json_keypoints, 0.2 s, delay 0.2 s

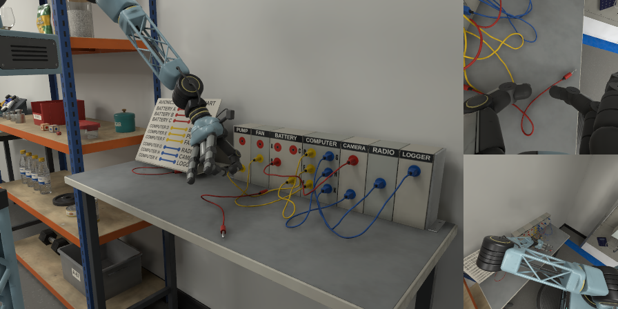R 452 -395 118, -28 -56 -78, -95 28 14, 28, tips 0 -27 158, 30 121 160, 0 24 160, -30 125 157. Base. Camera -469 -713 412, 92 31 -24, 32 -95 -1
{"arm": {"points": [485.7, -328.3, 211.7, 474.6, -401.9, 114.6, 429.0, -388.4, 121.5], "thumb": [0.0, -27.0, 157.6], "index": [30.3, 121.5, 159.9], "middle": [0.0, 24.4, 159.8], "ring": [-30.3, 124.9, 156.7]}, "base": [0.0, 0.0, 0.000]}

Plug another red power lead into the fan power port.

{"arm": {"points": [468.9, -339.9, 186.0, 430.2, -411.8, 94.9, 391.5, -384.8, 102.6], "thumb": [0.0, -26.7, 157.5], "index": [30.3, 125.2, 156.1], "middle": [0.0, 24.9, 159.9], "ring": [-30.3, 124.1, 157.5]}}
